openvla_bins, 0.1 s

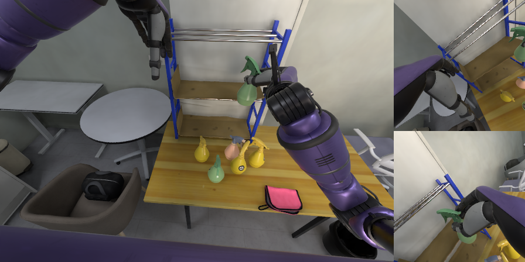R 247 -229 703, -39 -32 86, 90 -30 30, 24, tips 27 54 217, 42 102 220, 11 106 218, -18 75 98, -39 73 89. L -133 -265 626, 0 71 70, -8 70 -71, 168, tips 26 18 216, 37 -182 218, 7 -183 219, -22 -184 213, -49 -181 180. Camera 1595, 0 -71 -70

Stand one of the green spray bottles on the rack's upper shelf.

128 128 128 128 128 128 14 128 128 128 128 128 128 128 128 128 128 128 128 128 128 128 128 128 128 128 128 128 255 128 128 128 128 128 128 128 128 128 128 128 128 128 128 128
